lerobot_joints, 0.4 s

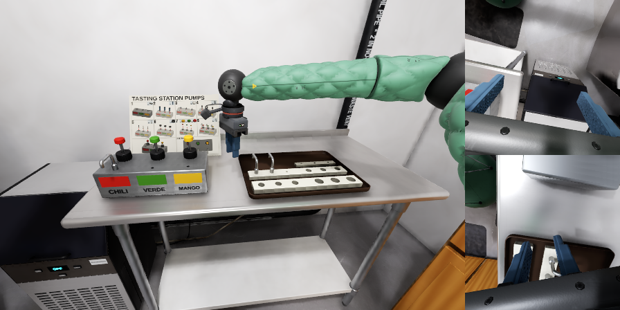R joints 117 35 -104 108 -67 85 -43, 700 -65 1070, -2 1 -100, 93 37 -2, 34. L joints 18 113 6 121 122 -98 31, 484 515 1201, 0 0 -100, 0 100 0, 110. Torso joints 554. Base. Head -6 27. Camera 150 -6 1343, 88 -9 -46, -10 -99 0
{"right_j1.pos": 117.3, "right_j2.pos": 35.0, "right_j3.pos": -104.2, "right_j4.pos": 107.9, "right_j5.pos": -67.3, "right_j6.pos": 85.3, "right_j7.pos": -42.8, "right_grip.pos": 31, "left_j1.pos": 18.0, "left_j2.pos": 113.2, "left_j3.pos": 5.9, "left_j4.pos": 121.2, "left_j5.pos": 121.8, "left_j6.pos": -98.1, "left_j7.pos": 31.1, "left_grip.pos": 100, "t1.pos": 554.4, "forward.pos": 0.0, "left.pos": 0.0, "turn_left.pos": 0.0, "pan.pos": -6.0, "tilt.pos": 27.1}

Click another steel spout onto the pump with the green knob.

{"right_j1.pos": 115.4, "right_j2.pos": 41.0, "right_j3.pos": -104.0, "right_j4.pos": 108.3, "right_j5.pos": -70.0, "right_j6.pos": 87.4, "right_j7.pos": -65.2, "right_grip.pos": 31, "left_j1.pos": 18.0, "left_j2.pos": 113.1, "left_j3.pos": 5.8, "left_j4.pos": 121.2, "left_j5.pos": 121.7, "left_j6.pos": -98.1, "left_j7.pos": 31.0, "left_grip.pos": 100, "t1.pos": 555.1, "forward.pos": -0.1, "left.pos": 0.2, "turn_left.pos": 0.0, "pan.pos": -5.9, "tilt.pos": 27.0}
